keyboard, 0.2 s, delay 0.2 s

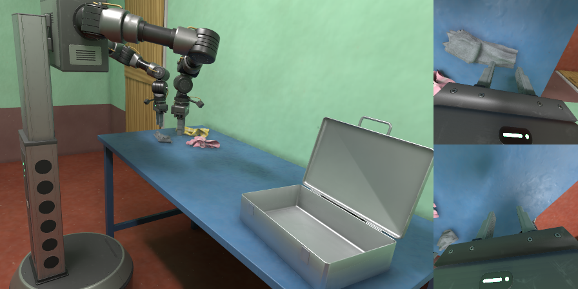R -130 378 1410, 0 100 0, -9 0 -100, 46. L -300 463 1864, 2 100 -3, -47 3 88, 44. Base. Camera 541, 2 29 96, 100 -8 0

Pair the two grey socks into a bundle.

L> d1 f10 s1 z4
